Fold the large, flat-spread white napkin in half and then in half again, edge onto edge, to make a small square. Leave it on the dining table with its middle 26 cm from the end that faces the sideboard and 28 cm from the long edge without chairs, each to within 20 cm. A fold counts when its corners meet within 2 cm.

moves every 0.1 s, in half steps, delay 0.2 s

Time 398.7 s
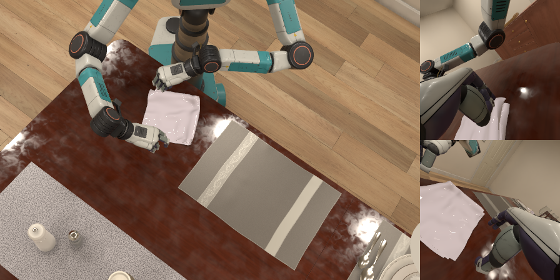C565 R499873412519598505598481491073t515503622i524592622m506591623r491531578l481532571e442848484 L503874468467594492591534522000t521455580i518451619m506464587r491468578l480468571e622846488

R482506514508496510500t500507500i500489500m500489500
R483506513508498510500t500505500i500489500m500489500
R483508513508498510500t500505500i500489500m500490500
R484508515508496510500t500506500i500490500m500490500
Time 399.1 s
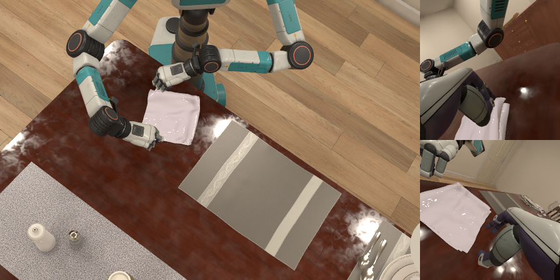C565 R495874416512599511599489492048t515515622i524578623m506576623r491531578l481532571e441846483 L503874468467594492591534522000t521455580i518451619m506464587r491468578l480468571e622846488

R484510515508498510500t500507500i500490500
R483510513508498510500t500508500i500494500m500495500
R487510511507498506500t500509500i500495500m500496500
R490508508506498504500t500510500
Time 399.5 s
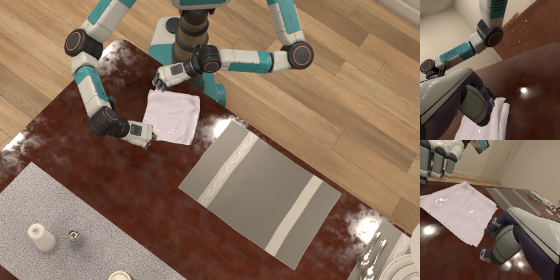C565 R491877419504598518600497494028t515522622i524565623m506565623r491531578l481532571e439845483 L503874468467594492591534522000t521455580i518451619m506464587r491468578l480468571e622846488

Rt500505500
hold
Rt500504498i499497499m500497499r500500498l501500499
Rt500502500i499500500m501500500r500500499l501500500
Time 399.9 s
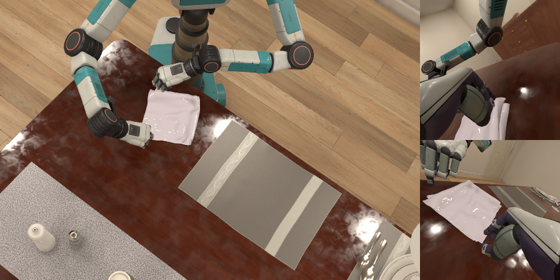C565 R489878420501598521600500495016t515531622i524562623m506562623r491531578l481532571e439844483 L503874468467594492591534522000t521455580i518451619m506464587r491468578l480468571e622846488

Ri500501500
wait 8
R499508498507500495500
R498516494514500492500
R497518493518498491500
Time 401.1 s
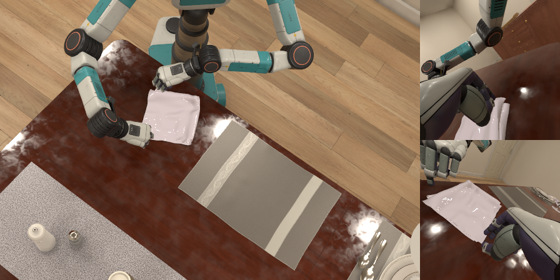C565 R489878420501598521600500495014t515533622i524562623m507561623r491531578l482532571e439845483 L503874468467594492591534522000t521455580i518451619m506464587r491468578l480468571e622846488

R498516494515498490500
R499514498509500495500
R500512500
R500510500500500500500
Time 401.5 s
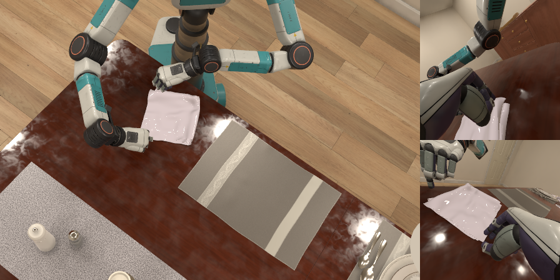C565 R489882419508594532600493495014t515533622i524562623m507561623r491531578l482532571e444845480 L503874468467594492591534522000t521455580i518451619m506464587r491468578l480468571e622846488

R501510502
R500506506
R500506511m499500500
R501506515
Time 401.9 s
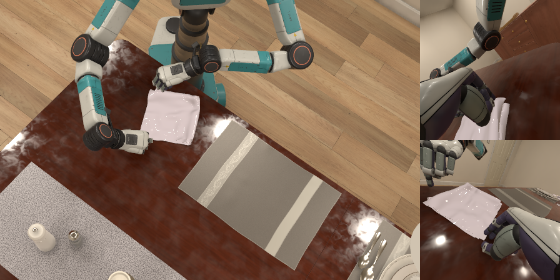C565 R489884419509594534600493495014t515533622i524562623m507561623r491531578l482532571e445846479 L503874468467594492591534522000t521455580i518451619m506464587r491468578l480468571e622846488

R501506515m499501501
R501506515m500502501
R499506515
R500506517m501503502
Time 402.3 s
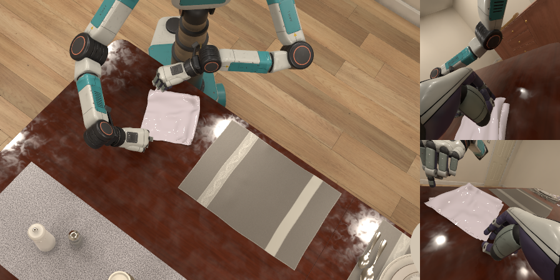C565 R489884421509594533600493495012t515534622i524562623m506560622r491531578l482532571e443846481 L503874468467594492591534522000t521455580i518451619m506464587r491468578l480468571e622846488

R501506515m501503502
Rm501504502
R500506506m500504502
Rm500505502
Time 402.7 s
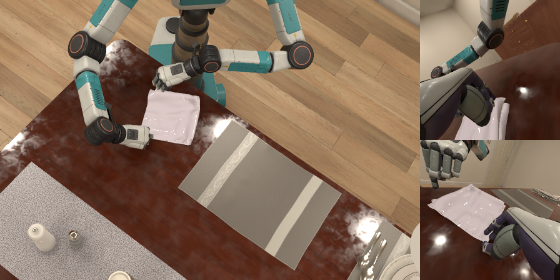C565 R489884423509594533600492495012t515534622i524562623m506560622r491531578l482532571e442847483 L503874468467594492591534522000t521455580i518451619m506464587r491468578l480468571e622846488

hold
hold
R504508505m500506502
R507506508
R510506509
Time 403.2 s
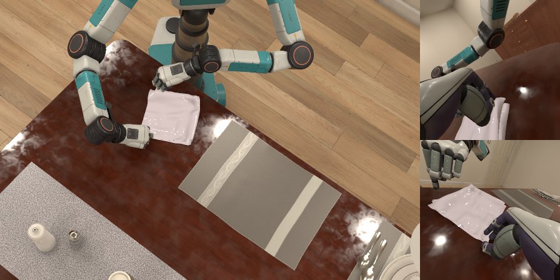C565 R489884424509594533600492495012t515534622i524562623m506560622r491531578l482532571e441847483 L503874468467594492591534522000t521455580i518451619m506464587r491468578l480468571e622846488

R512506508m501507502
R512506508m501507503
R512506508
R512506508500500500500
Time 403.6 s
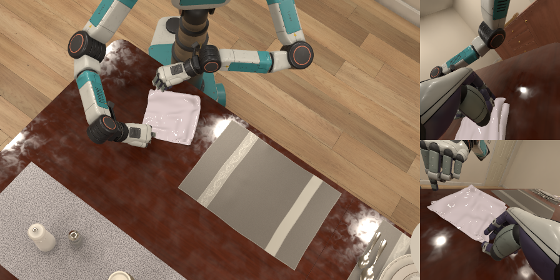C565 R491884425509594533600493495013t515533622i524562622m506561622r491531578l482532571e442848484 L503874468467594492591534522000t521455580i518451619m506464587r491468578l480468571e622846488

R512506508
R512506508499500503500
R512506508
R512506508m500507502
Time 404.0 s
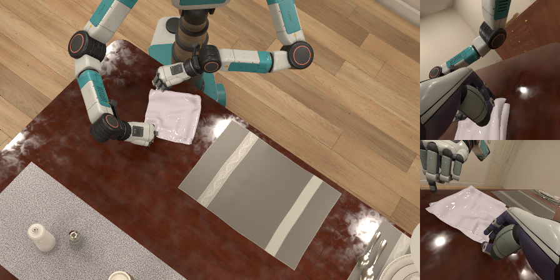C565 R494884426509594532600492495013t515533622i524562622m506561623r491531578l482532571e442849485 L503874468467594492591534522000t521455580i518451619m506464587r491468578l480468571e622846488

R512506508
Rm500508502
Rm500508503
hold
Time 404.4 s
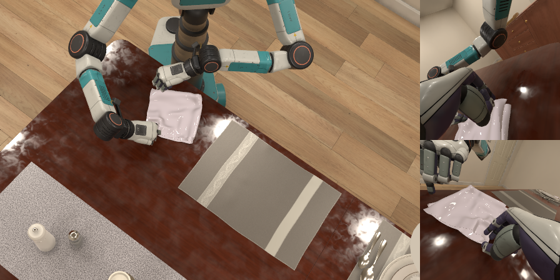C565 R496884427508594532600493495013t515533622i524562622m506561622r491531578l482532571e442849485 L503874468467594492591534522000t521455580i518451619m506464587r491468578l480468571e622846488

hold
R502504506489500504500
R503504507476500509500e473496523
R503504507472500511500
R502504506473500508500
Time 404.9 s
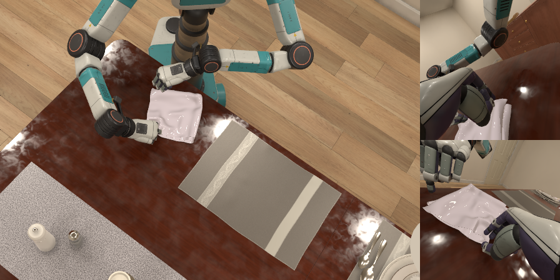C565 R496884428506596526600495495014t515533622i524562622m506562623r491531578l482532571e441849486 L503874468467594492591534522000t521455580i518451619m506464587r491468578l480468571e622846488

R502504506471502509500
R500504506472502511500m501505502
R500504506480506514500
R504502505488510518500m500503501
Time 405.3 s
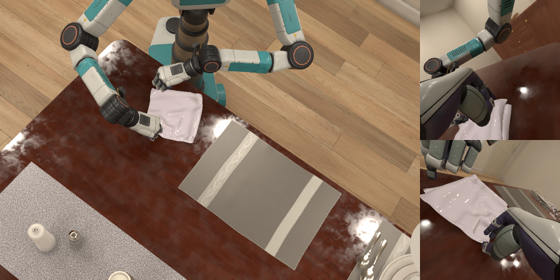C565 R496884428500600504600501495015t515533622i524562622m506564624r491531578l482532571e434849492 L503874468467594492591534522000t521455580i518451619m506464587r491468578l480468571e622846488

R504502505490514519500
R504502505490514519500m500502500
R502502506490514519500m500501500
R502502506492514518500
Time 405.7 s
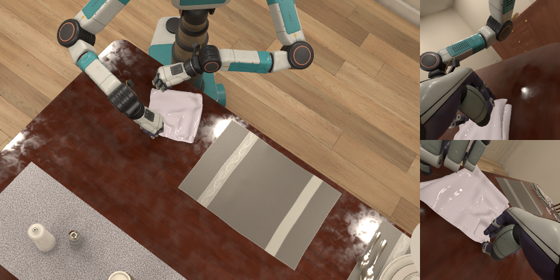C565 R496883428487599494598512486015t515533622i524561622m507565624r491531578l482532571e432848495 L503874468467594492591534522000t521455580i518451619m506464587r491468578l480468571e622846488

R501502504495508510500m500499500
hold
Rm500498500
Rm500497499
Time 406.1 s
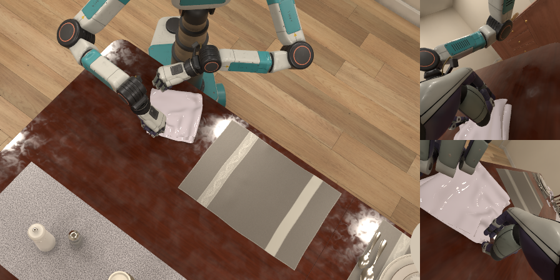C565 R497883429477597491595520478015t515533622i524561622m507564624r491531578l482532571e431847495 L503874468467594492591534522000t521455580i518451619m506464587r491468578l480468571e622846488

hold
Ri500499499
hold
Ri500498500
Rt500503499i500504501m500499499
Rt501508498i500503501m500496499r500499498l501500498
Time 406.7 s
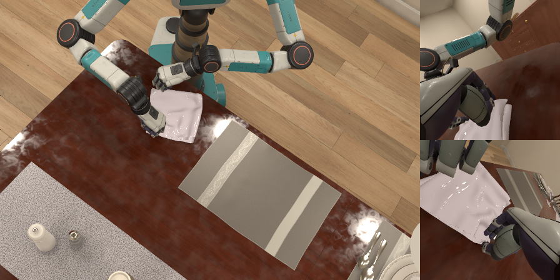C565 R497883429477597491595520478013t515533622i523560621m507562623r491531578l482532571e431847495 L503874468467594492591534522000t521455580i518451619m506464587r491468578l480468571e622846488

Rt501511496i500501500m499494498r500499496l502499496
Rt501508497i500501500r500499496
Rt500503499m500498499r500499496l502499496
Rt500498501i500502501m500501501r500499496l501499496
